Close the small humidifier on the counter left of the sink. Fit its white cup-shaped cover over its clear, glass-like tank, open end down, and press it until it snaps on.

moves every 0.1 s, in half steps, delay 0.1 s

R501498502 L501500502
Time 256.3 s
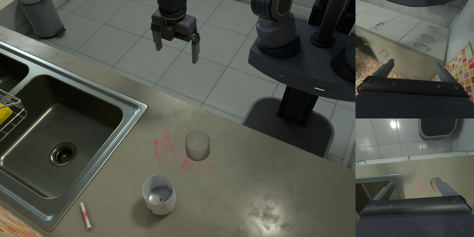C554 R488654419500600500587500450110e524593488 L633657400450583475583538458110e703606481

R500500497499504498500
R500504490499510496500
R500508480498518491500
R499512470497526487500
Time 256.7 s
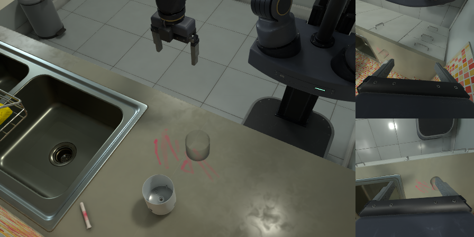C554 R488655416504600499582496443110e522594486 L633657400450583475583538458110e703606481

R496514465496530485500
R496516462496532485500
R497514464495534484500
R496514462495534484500
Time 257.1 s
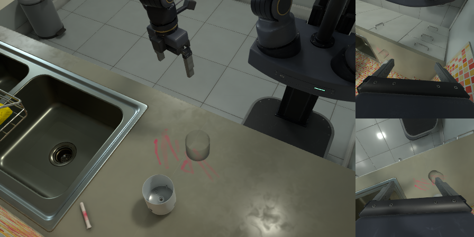C554 R487658408515599494565486426110e518599479 L633657400450583475583538458110e703606481

R496514462496534485500
R496514462496532485500
R496512462495532484500
R496512462495532484500
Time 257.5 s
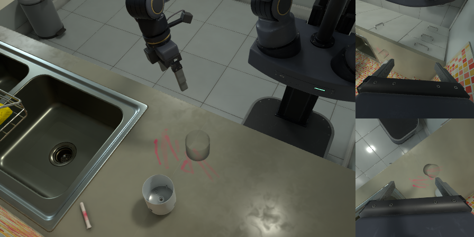C554 R486661401523596487545478414110e514602475 L633657400450583475583538458110e703606481

R494512464496532485500
R495512461498532484500
R495512461496532485500
R495512461495534484500
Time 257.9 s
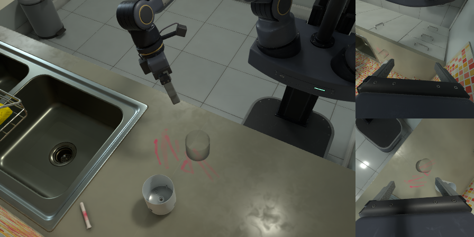C554 R484664392531593478520472406110e511607470 L633657400450583475583538458110e703606481

R494510464495534484500
R493512462496532485500
R493512462496532485500
R493512462496532485500
